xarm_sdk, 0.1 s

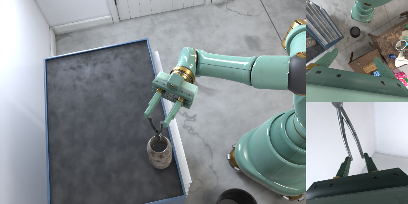R 549 -457 1309, 98 9 16, -10 100 1, 42. L 410 -27 1349, 0 0 -100, 0 100 0, 110. Camera 764 -282 1946, -34 -29 -89, -55 83 -6
right.set_servo_cartesian([549.1, -456.6, 1308.8, 4.3, 80.5, 9.7])
right.set_gripper_position(322)
left.set_servo_cartesian([410.5, -27.1, 1349.2, -180.0, 0.0, -180.0])
left.set_gripper_position(850)

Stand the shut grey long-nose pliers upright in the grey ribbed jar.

right.set_servo_cartesian([550.0, -456.0, 1270.3, 7.9, 77.4, 13.5])
right.set_gripper_position(247)
left.set_servo_cartesian([410.9, -27.5, 1349.0, -180.0, 0.0, -180.0])
